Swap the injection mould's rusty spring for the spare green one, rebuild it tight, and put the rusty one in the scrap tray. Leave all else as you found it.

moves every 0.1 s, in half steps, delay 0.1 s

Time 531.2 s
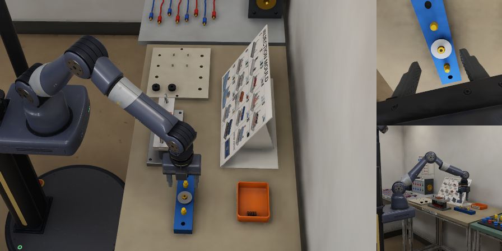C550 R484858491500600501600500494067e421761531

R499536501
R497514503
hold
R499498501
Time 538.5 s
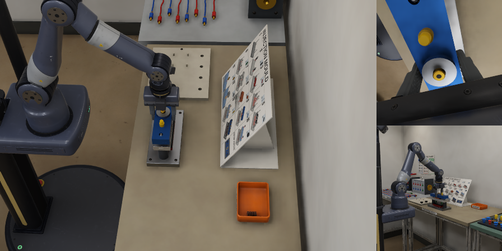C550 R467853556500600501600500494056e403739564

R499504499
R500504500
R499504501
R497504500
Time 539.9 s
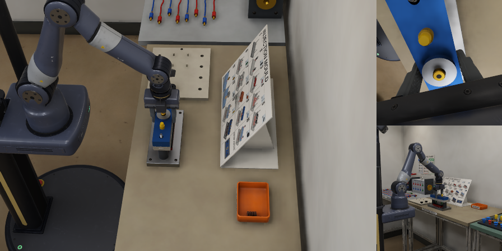C550 R467856556500600500600500494058e405740563

hold
R497498500
R497490500
R497472500
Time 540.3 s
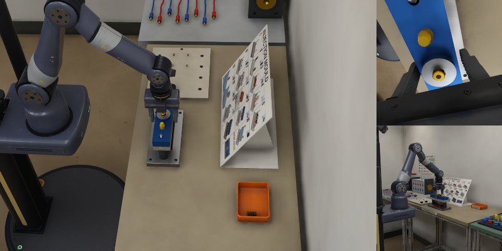C550 R467855556500600500600500494067e405740563

R497448500500494500500
R496422504500478500500
R493420522500460500500
R489448556500438500500
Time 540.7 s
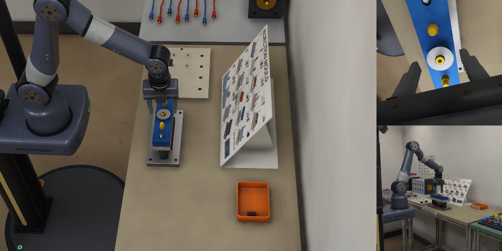C550 R466841559500600500600500510067e396736565

R483478586500424500477
R481492598500422500500
R481498598500426500500
R480500600501426501500
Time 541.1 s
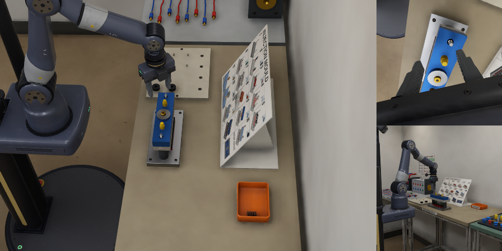C550 R463838576501600500582500557052e392735569

R480502600501426501500
R481506598501422501500
R481516595500418500500
R483534586500412500500
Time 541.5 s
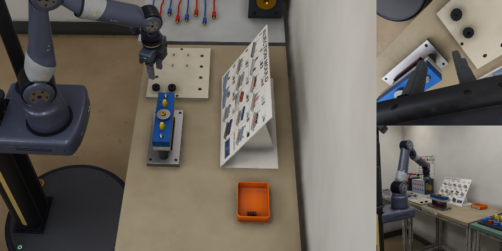C550 R458840601500600499529500596044e391735577

R484554571501406501500
R489578550501404501500
R494592529503410500500
R497596511503420500500
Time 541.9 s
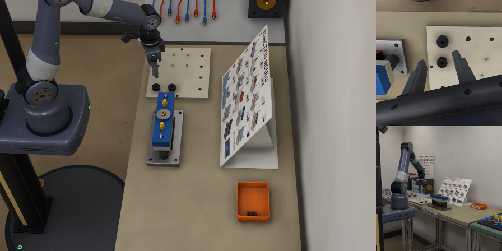C550 R456856612500600500460500592044e400740585

R499586501501438501500
R499566499500464500500
R497544497501484499500
R497520497
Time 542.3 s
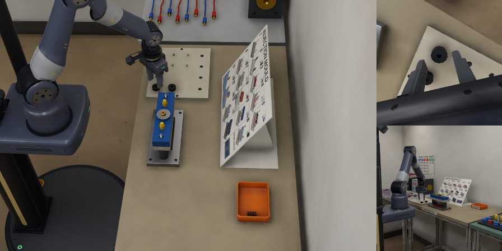C550 R456871613500600500434500575044e410745590

R499504499
hold
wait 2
R499508499500500500494
R499518499
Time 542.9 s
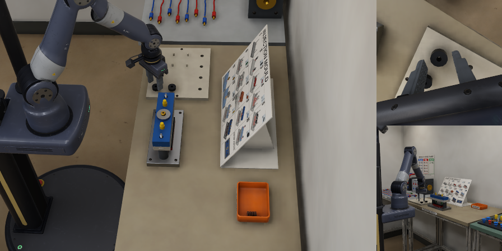C550 R456872613500600501434500575043e410746590

R500520500
R499518499
hold
R499502499
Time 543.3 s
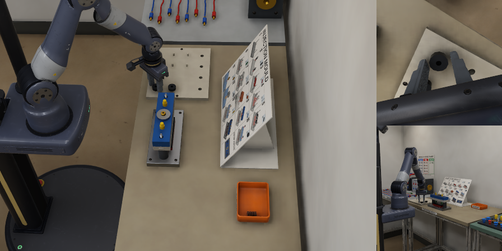C550 R456876613500600501433500575038e413748591

hold
R499498499500500500484
hold
hold
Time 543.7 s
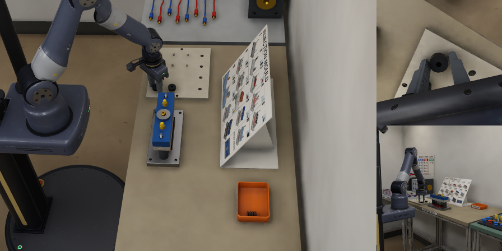C550 R456876613500600500433500575028e413748591

hold
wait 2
R499476499500498500490
R499452499500490500500
R500424497500462500500
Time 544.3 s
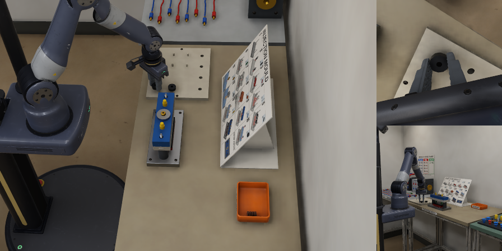C550 R456873613500600500432500574027e412747591

R500408497500434500500
R502402490500418500500
R505404482500408500500
R510416467499406501500
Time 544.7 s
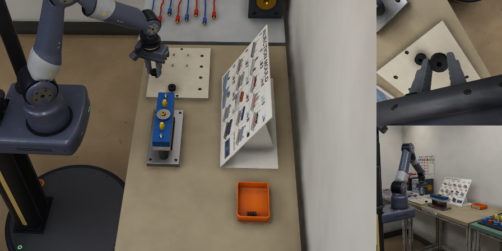C550 R457850611500600501402500522027e397738583

R514428453499404501500
R521442437500400500500
R525460426500402500500
R530474414500406500500
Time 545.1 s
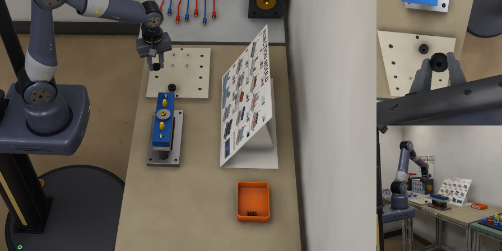C550 R460839601500600501409501459027e393736578

R530488408499410499500
R528506412497412500500
R524520425497418500500
R514532455500444500500
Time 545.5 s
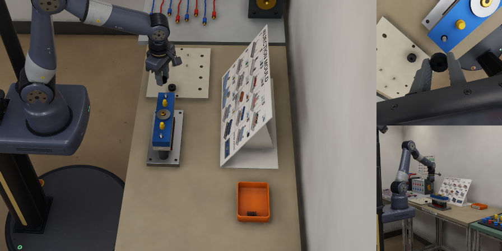C550 R467838580500600500461500408027e396736572

R504538483500468500500
R499526499
R499508501
hold
